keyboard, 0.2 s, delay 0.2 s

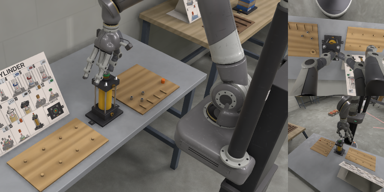R -66 829 1223, -1 100 -2, -61 -2 -79, 8, tips 0 -16 175, 30 102 174, 0 15 178, -30 99 175. Base. Camera 1101, 6 62 79, 100 -10 0

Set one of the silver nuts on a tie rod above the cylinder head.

> a1 f7 s1 x8
